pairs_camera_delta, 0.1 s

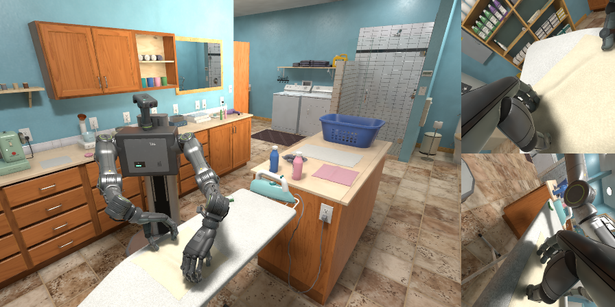R -282 374 1015, 39 92 4, 65 -31 69, 63, tips 16 16 148, 23 104 149, 5 89 149, -15 90 145, -33 89 130. L -117 427 876, 10 96 26, 66 -26 70, 65, tips 16 -12 148, 25 -100 149, 5 -89 149, -15 -90 145, -33 -93 130. Camera 1611, -1 -93 -36

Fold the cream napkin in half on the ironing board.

R: position x=-1 y=+8 z=+0 rotation rx=-0.2 ry=-0.1 rz=+0.7 grip=-20 thumb thumb_x=+2 thumb_y=+11 thumb_z=+0 index index_x=+2 index_y=-12 index_z=+0 middle middle_x=+0 middle_y=-11 middle_z=+0 ring ring_x=+0 ring_y=-11 ring_z=+0 little little_x=+0 little_y=-10 little_z=+0 | L: position x=+1 y=+8 z=+3 rotation rx=+0.3 ry=+0.0 rz=+0.0 grip=-22 thumb thumb_x=+2 thumb_y=-12 thumb_z=+0 index index_x=+0 index_y=+12 index_z=+0 middle middle_x=+0 middle_y=+11 middle_z=+0 ring ring_x=+0 ring_y=+11 ring_z=+0 little little_x=+0 little_y=+11 little_z=+0
